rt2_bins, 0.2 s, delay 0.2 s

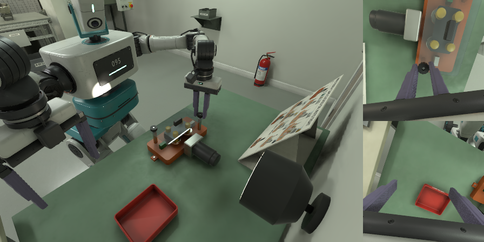R 357 -408 222, 0 0 -100, 0 100 0, 128. L 489 63 116, 0 -1 -100, -100 -2 0, 27. Base. Camera 692 -508 575, -35 69 -64, 89 45 -1

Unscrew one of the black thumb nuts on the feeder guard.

0 128 128 128 128 128 128 0 128 128 128 128 128 165 207 128 128 128
